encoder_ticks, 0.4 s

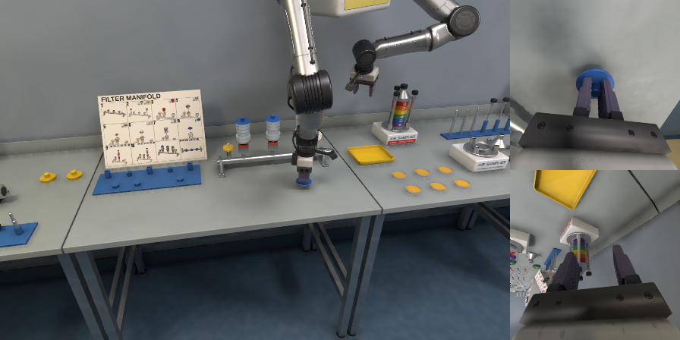R joints -57 23 -38 135 -42 -92 123, -10 -209 287, 9 -41 -91, 98 21 0, 53. L joints -36 20 -40 90 -13 -51 87, -16 159 43, 0 0 -100, -58 82 0, 15. Torso joints 691. Base. Camera -655 1032 732, 61 -59 -52, -70 -71 -1
1396,2308,1614,3588,1567,1003,3452,53,1633,2278,1589,3070,1900,1473,3039,15,691,0,0,2048

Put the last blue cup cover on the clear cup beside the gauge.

1396,2308,1614,3589,1566,1002,3452,53,1571,2321,1591,3270,1898,1343,3027,0,691,0,0,2048
